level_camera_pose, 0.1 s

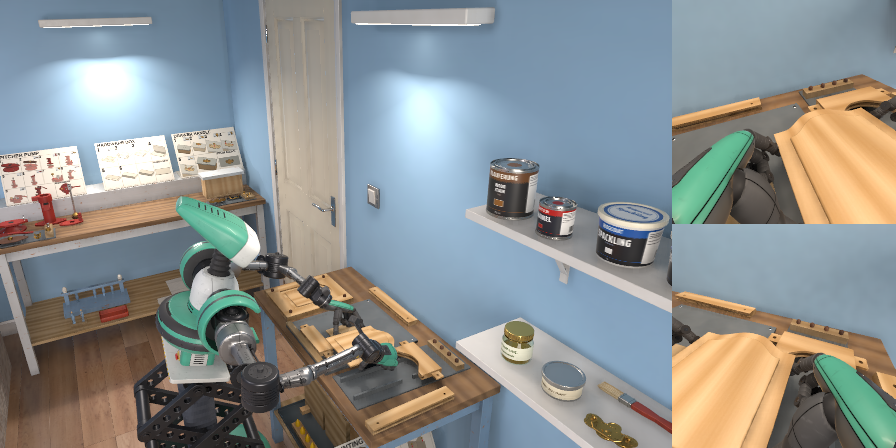R 105 1038 1365, -23 87 44, 89 0 45, 69, tips 16 -9 123, 15 107 123, 6 43 75, -10 40 66, -21 39 60. L 26 1038 1529, 23 87 -45, -89 0 -46, 64, tips 18 8 123, 16 -98 126, 6 -44 74, -10 -40 66, -22 -39 59. Base. Camera 1089, -1 38 93, 100 2 0
R526759591477587544589500545069t500500500i500500500m500500500r500500500l500500500 L507760632523587455411500454064t500500500i500500500m500500500r500500500l500500500 B500500500

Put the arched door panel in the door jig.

R526759592478587544589500545068t503500500i502500500 L506760632522587455411500455063t502500500i503503501 B501502500
